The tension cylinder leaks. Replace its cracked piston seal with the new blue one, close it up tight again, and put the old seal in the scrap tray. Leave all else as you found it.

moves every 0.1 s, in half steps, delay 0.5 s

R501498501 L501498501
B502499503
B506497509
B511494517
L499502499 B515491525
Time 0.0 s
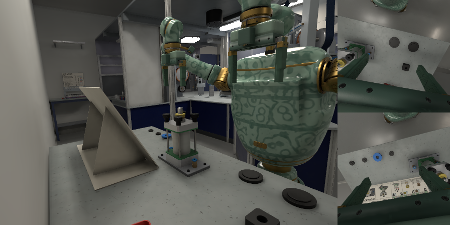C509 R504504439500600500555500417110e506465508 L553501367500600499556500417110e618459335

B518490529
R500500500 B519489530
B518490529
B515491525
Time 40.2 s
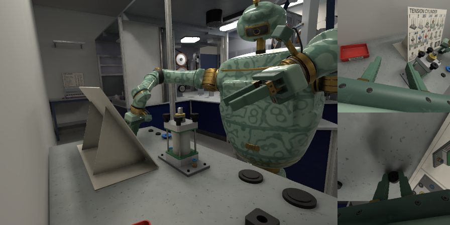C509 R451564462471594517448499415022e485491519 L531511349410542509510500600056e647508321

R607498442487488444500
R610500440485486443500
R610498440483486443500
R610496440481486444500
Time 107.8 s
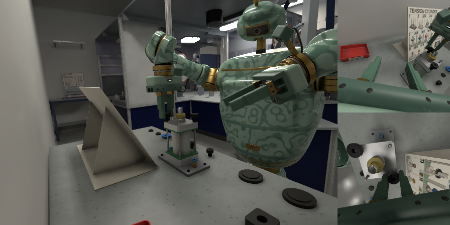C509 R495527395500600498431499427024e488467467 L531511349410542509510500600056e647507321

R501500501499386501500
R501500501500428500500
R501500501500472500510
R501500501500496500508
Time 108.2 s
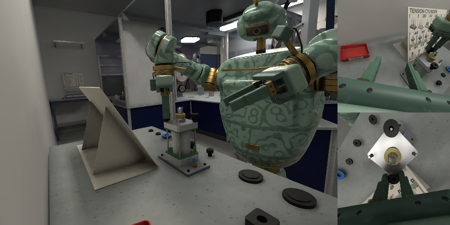C509 R495527395499600499520499402024e489466466 L531511349410542509510500600056e647507321

hold
hold
R501498501500508500500
R501498501500546500500e504492502
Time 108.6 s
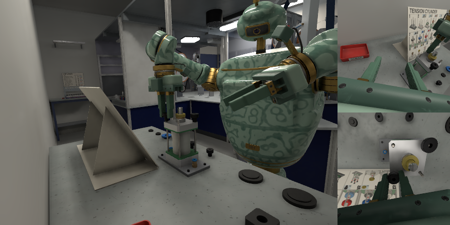C509 R495527395499600499576500435024e489466466 L531511349410542509510500600056e647507321

R500498500499588499500
R501498499499610499500
R500498500499614499500
R501500501500614497500
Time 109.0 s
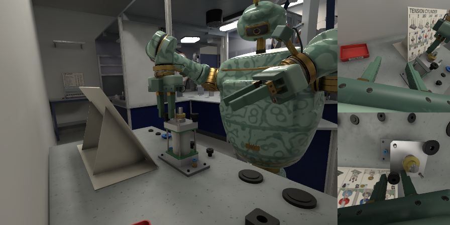C509 R496527395499600499576500435032e489466466 L531511349410542509510500600056e647507321

R501500501500616497500
R501500501500616497500
R501498501500616500500
R501498501500616500500
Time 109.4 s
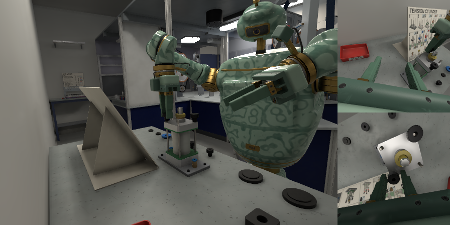C509 R496527394499600499523499403032e489466466 L531511349410542509510500600056e647508321

R500498500499616499500
R500500500499616499500
R501500501500614497500
R501500501500616497500
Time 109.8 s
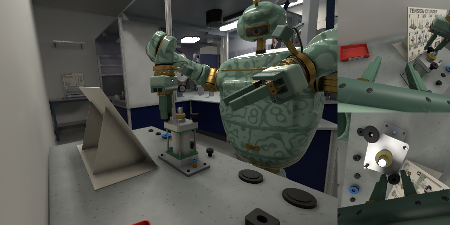C509 R496527395500600499453499412032e489466466 L531511349410542509510500600056e647508321

R500498500499616499500
R500498500500614500500
R501498501501614499500
R501500501500616497500
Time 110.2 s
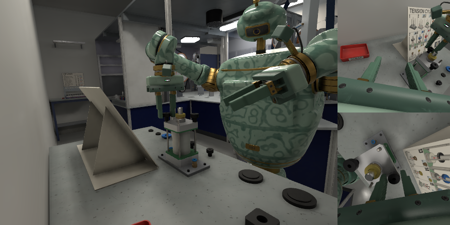C509 R496527395499600499401499486032e488468466 L531511349410542509510500600056e647508321

R501500501499616499500e499502501
R501500501500616500500
R501498501501612499500
R500498500500594497500
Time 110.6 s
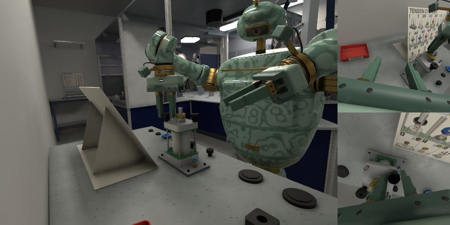C509 R496527395499600499423500564032e488469466 L531511349410542509510500600056e647508321

R500500500499570499469
R501500501500538500500
hold
hold
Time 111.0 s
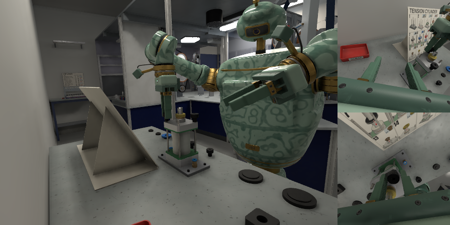C509 R496527395499600499485501599032e487469466 L531511349410542509510500600056e647508321

hold
hold
R501498501500452500500
R501498501499402501500
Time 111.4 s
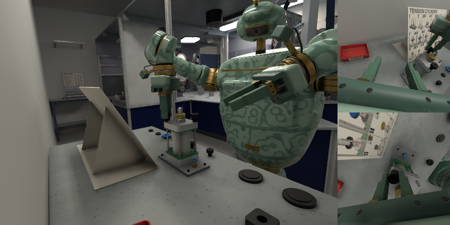C509 R496527395499600499537501593023e487470466 L531511349410542509510500600056e647508321

R501498501500380503500
R501498501500378503500
R501498501499382501500
R501498501499378501500
R501498501500378503500
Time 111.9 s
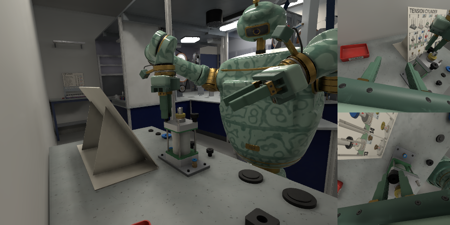C509 R496527395499600499526501596023e487470466 L531511349410542509510500600056e647508321

R501498501500378503500
R501500501501378501500
R503500500501380501500
R503500500500380503500
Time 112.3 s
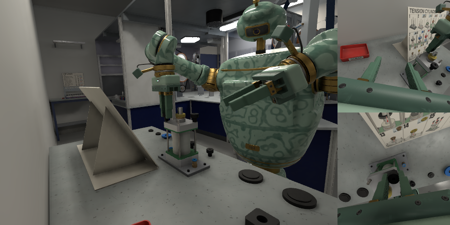C509 R496527395499600499444501583023e488469466 L531511349410542509510500600056e647508321

R503500500499378501500
R503500500500378503500
R503498500500378503500e504492499
R503500500500380503500
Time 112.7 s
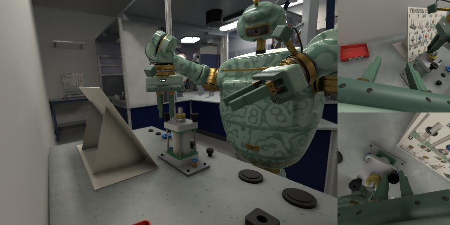C509 R495527395499600499400499510023e488468467 L531511349410542509510500600056e647508321

R503500500499380501500
R501500501499378501500
R501500501501380501500
R501500501501378501500
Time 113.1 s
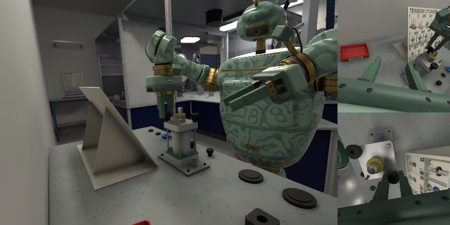C509 R495527395499600499436499423022e489467466 L531511349410542509510500600056e647508321

R503498500501386501500
R501494501500428500500
R501488501500472500500
hold
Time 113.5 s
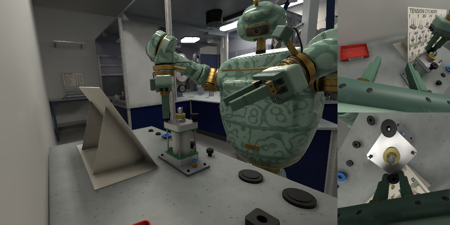C509 R495527395499600498517498402022e489466466 L531511349410542509510500600056e647508321

hold
R501498501
hold
R501494501
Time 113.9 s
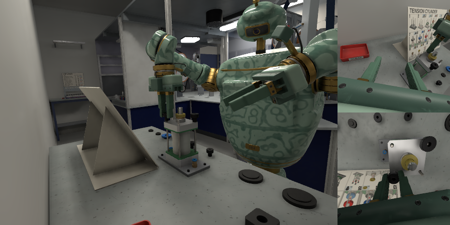C509 R495526395500600499573500432022e489465466 L531511349410542509510500600056e647508321

R501478501
R506460503500502500500
R523448514499512501500
R545446529500520500500
R570466547500524500500e508470536
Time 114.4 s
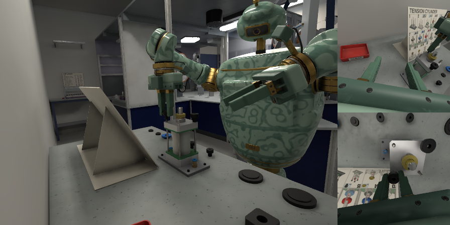C509 R496525395500600499574500432022e489465466 L531511349410542509510500600056e647508321

R588492558501524499500
R596510561501524499500
R594522558501524499500
R576552547501526499500
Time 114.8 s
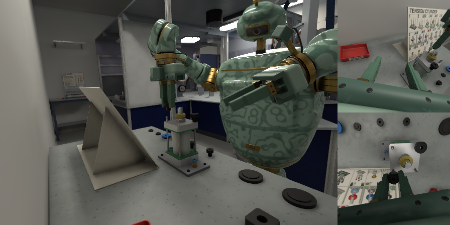C509 R499517396499600498570499428022e491462468 L531511349410542509510500600056e647508321

R554580535500528497500
R528602518500528497500
R510610507499524499500
R503614500499518499500
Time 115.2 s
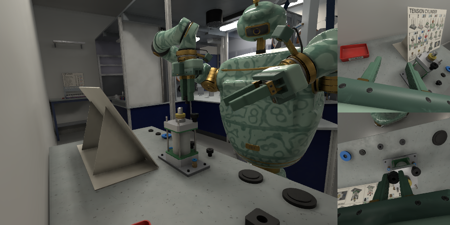C509 R519517409498600498555499416022e492457475 L531511349410542509510500600056e647508321

R503614500499512499500e486556467
R501604501500506500500
R501588501
R501564501
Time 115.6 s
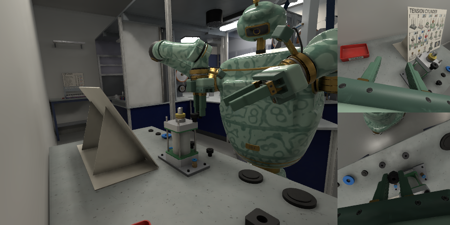C509 R526533413499600499539499408022e489463473 L531511349410542509510500600056e647508321

R501540501
R500516500
R500504500500500500511
hold
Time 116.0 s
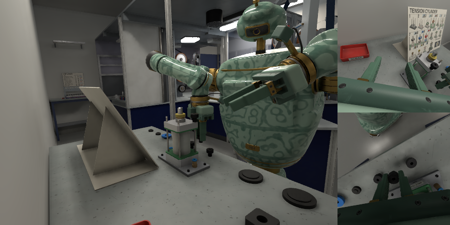C509 R526558413499600499532499405022e485477466 L531511349410542509510500600056e647508321

hold
hold
hold
hold
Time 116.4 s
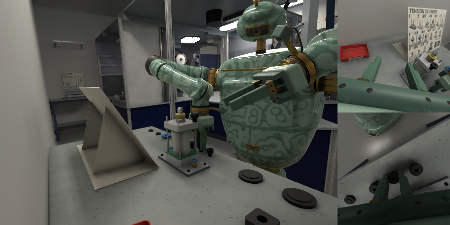C509 R526563413499600499532499405028e484480464 L531511349410542509510500600056e647508321

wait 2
R501478501
R500454503
R499426501
R500408500500510500500
R500410500500544500500
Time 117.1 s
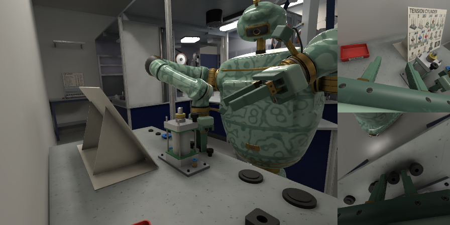C509 R526564413499600499532499405033e484480464 L531511349410542509510500600056e647508321

R500424500500582500500
R499442499500602497500
R499454499500608497500
R497460500501610499500e507482507
